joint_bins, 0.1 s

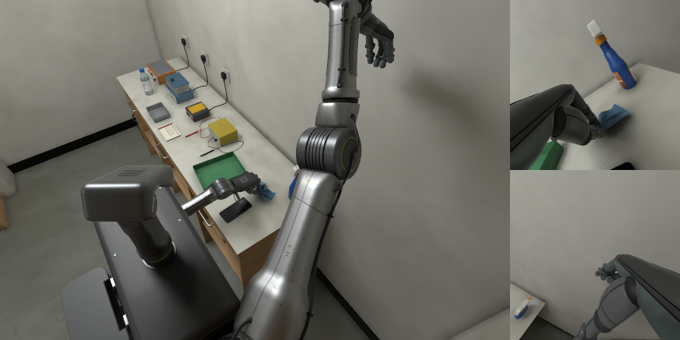R joints 120 -1 36 11 -113 33, 698 122 1628, 0 0 -100, 100 0 0, 114, tips 18 -13 147, 25 124 148, 5 125 149, -15 125 145, -33 123 122. L joints -7 22 112 7 -47 18, 558 416 884, 36 5 -93, -92 -12 -36, 0, tips 18 -47 149, 19 -63 150, 8 -53 75, -12 -51 66, -26 -50 60. Torso joints 878. Camera 76 -340 2038, 35 57 -74, 83 -56 -3

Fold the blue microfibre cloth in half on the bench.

128 128 129 128 128 128 255 128 128 128 128 128 128 128 128 128 128 128 128 128 128 128 129 129 128 129 124 127 1 128 128 128 128 128 128 128 128 128 128 128 128 128 128 128 128
